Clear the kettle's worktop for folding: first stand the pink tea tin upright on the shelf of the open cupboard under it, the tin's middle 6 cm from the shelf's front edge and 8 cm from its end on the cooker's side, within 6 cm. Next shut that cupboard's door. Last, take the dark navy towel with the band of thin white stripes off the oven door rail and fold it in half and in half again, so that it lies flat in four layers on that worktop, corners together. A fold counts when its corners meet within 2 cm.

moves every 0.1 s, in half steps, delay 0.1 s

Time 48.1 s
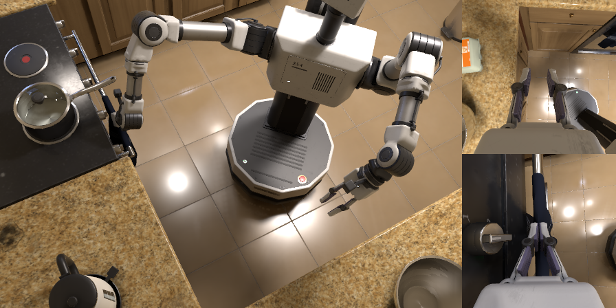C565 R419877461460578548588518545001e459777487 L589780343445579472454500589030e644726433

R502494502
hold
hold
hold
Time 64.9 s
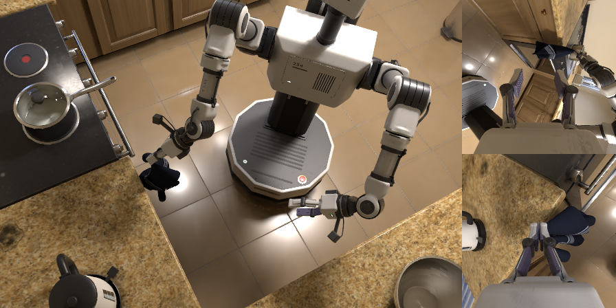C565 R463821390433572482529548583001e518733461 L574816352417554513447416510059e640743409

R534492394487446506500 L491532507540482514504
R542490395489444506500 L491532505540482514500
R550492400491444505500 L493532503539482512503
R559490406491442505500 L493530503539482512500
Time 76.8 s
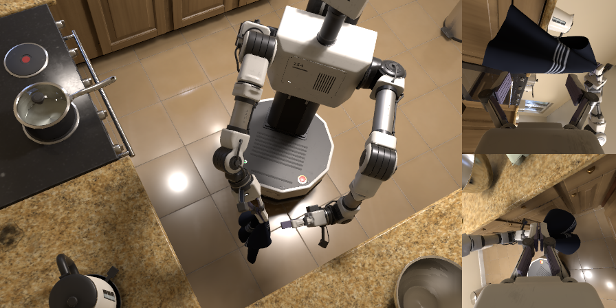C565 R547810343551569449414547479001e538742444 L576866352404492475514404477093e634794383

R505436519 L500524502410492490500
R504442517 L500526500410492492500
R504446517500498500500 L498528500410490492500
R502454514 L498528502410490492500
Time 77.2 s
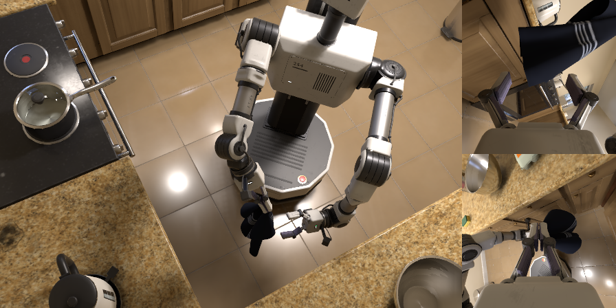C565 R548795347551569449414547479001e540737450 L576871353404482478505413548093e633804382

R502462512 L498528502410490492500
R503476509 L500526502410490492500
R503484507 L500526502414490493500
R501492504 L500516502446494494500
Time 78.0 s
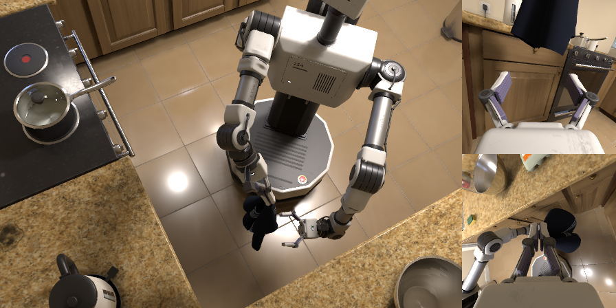C565 R548787350551569449414547478001e540734453 L575880353404474490494484599093e634819381

hold
hold
hold
hold
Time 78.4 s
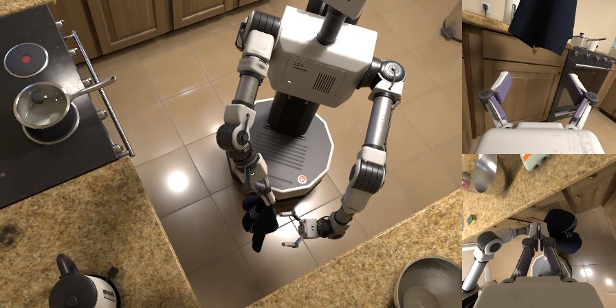C565 R548787350551569449414547478001e540734453 L575880353404474490494483598093e634819381

hold
hold
hold
hold
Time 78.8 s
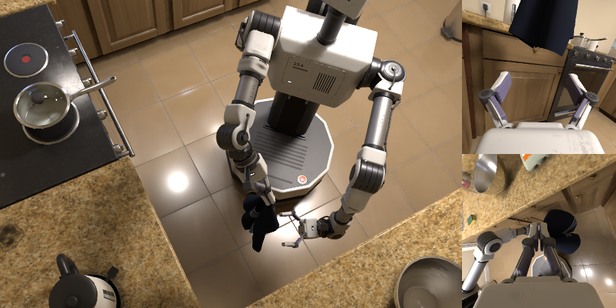C565 R548787350551569449414547478001e540734453 L575880353404474490494483598093e634819381

hold
hold
hold
hold
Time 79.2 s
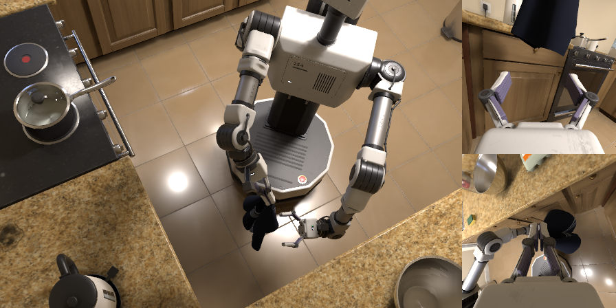C565 R548787350551569449414547478001e540734453 L575880353404474490494483598093e634819381

hold
hold
hold
hold
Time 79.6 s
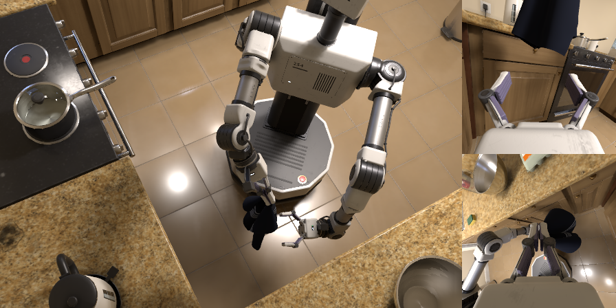C565 R548787350551569449414547478001e540734453 L575880353404474490494483598093e634819381

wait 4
R500498502500502498500 L492496501500498502495
R498498502503506496500 L484496500500496502485
R494498499505514495500 L474496500498494502500
R492498499507520491500 L466494499497492504491
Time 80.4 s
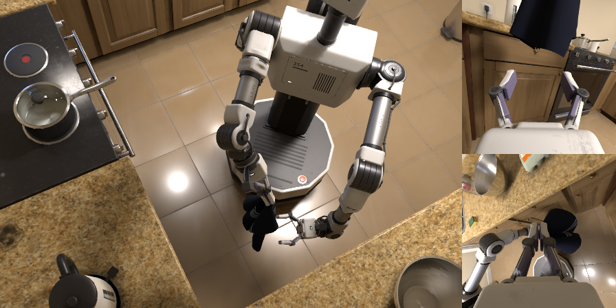C565 R548787349551569449415549481001e540734453 L573880352404473488493483598078e633819382

R492498499510524487500 L464494499497492504500
R492498497512526486500 L462494500497490504491
R492498497512528486500 L464496500497490504500
R493500495512528488500 L464496499497492504491
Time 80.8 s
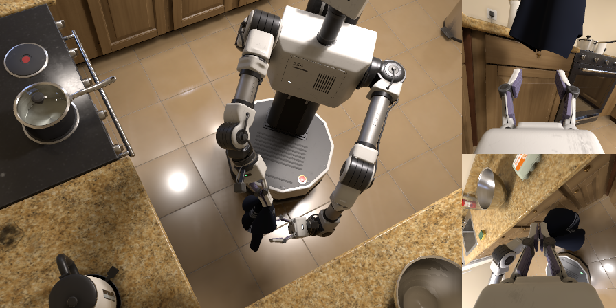C565 R546787348548569446417556497001e541734454 L566879352406471484488485598059e627820384

R492500497510528487500 L464494499497492504500
R492500497510524487500 L464494499497490504493
R494498499508520489500 L466496499497492504500
R494498499505516493500 L472496500499492504500
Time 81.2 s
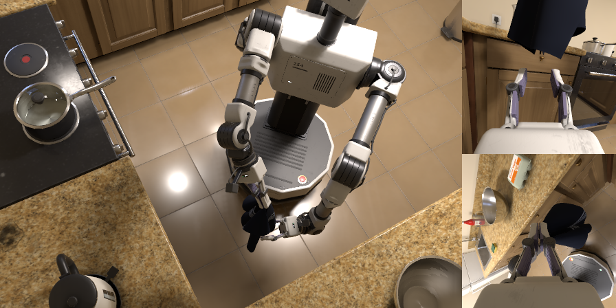C565 R545787347544569442425563519001e541734454 L557878351408467478482487597043e621821387

R498498500505512497500 L480496501
R500498502503508496500 L490496500500496502500
hold
L500498502498500500497
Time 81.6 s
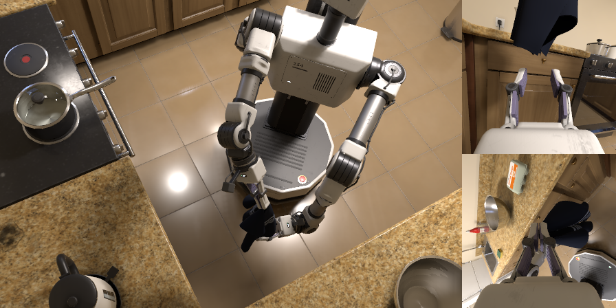C565 R544787347541569441429565527001e541734454 L554878350409465475479487597043e617823389

hold
L500498502500500500500
hold
hold
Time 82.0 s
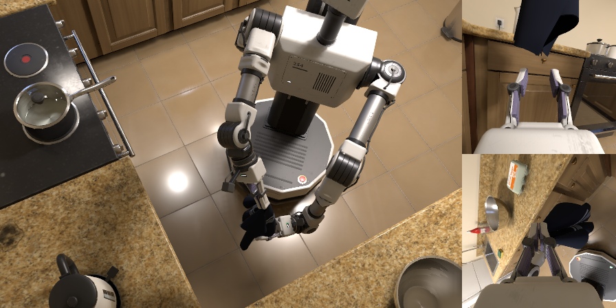C565 R544787347541569441429565527001e541733454 L553878351409466476479487597040e617823389

hold
hold
hold
hold
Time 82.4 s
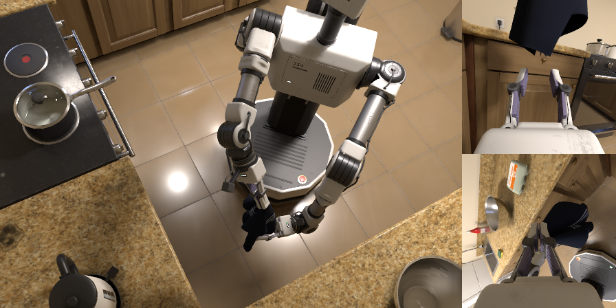C565 R544787347541569441429565527001e541733454 L553878351409466476479487597040e617823389

hold
hold
hold
hold
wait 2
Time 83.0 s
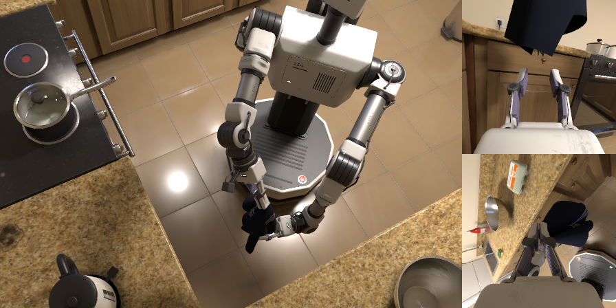C565 R544787347541569441429565527001e541733454 L553878351409466476479487597040e617823389

hold
hold
hold
hold
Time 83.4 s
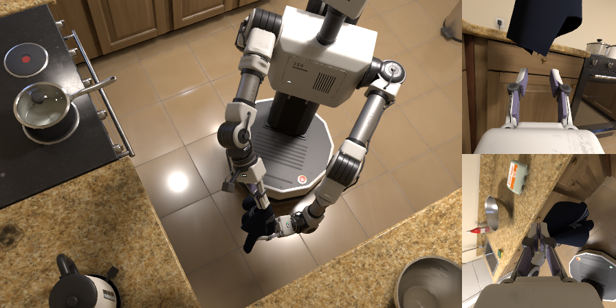C565 R544787347541569441429565527001e541733454 L553878351409466476479487597040e617823389

hold
hold
hold
L494484501500500500496
